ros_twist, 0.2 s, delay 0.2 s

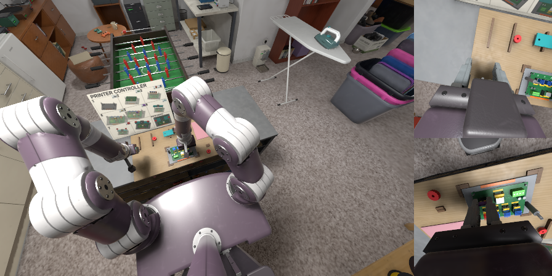R 377 -35 63, 1 0 -100, 1 100 0, 18. L 438 255 132, 48 8 -87, 3 -100 -8, 49. Base. Camera 6 -21 808, 48 -17 -86, -33 -94 0

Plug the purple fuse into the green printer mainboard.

right_twist: {linear: {x: -0.002, y: 0.000, z: -0.014}, angular: {x: 0.00, y: 0.00, z: 0.04}}
right_gripper: {position: 0.000}
left_twist: {linear: {x: 0.000, y: 0.000, z: 0.000}, angular: {x: 0.00, y: 0.00, z: 0.00}}
left_gripper: {position: 0.049}
cmd_vel: {linear: {x: 0.000, y: 0.000}, angular: {z: 0.00}}
